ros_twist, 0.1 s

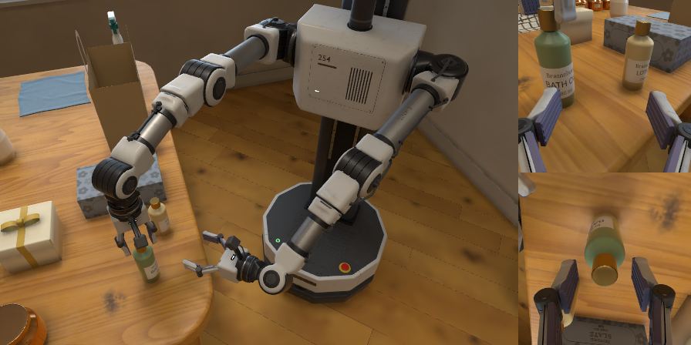R 759 -275 152, 0 0 -100, 85 -52 0, 52. L 682 -174 89, 2 -100 -9, -100 -2 1, 80. Camera 1113 210 919, -64 -31 -71, -44 90 1

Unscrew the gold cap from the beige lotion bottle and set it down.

right_twist: {linear: {x: -0.113, y: -0.045, z: 0.060}, angular: {x: 0.00, y: 0.00, z: 0.00}}
right_gripper: {position: 0.052}
left_twist: {linear: {x: -0.004, y: 0.003, z: 0.004}, angular: {x: 0.00, y: 0.00, z: 0.00}}
left_gripper: {position: 0.080}
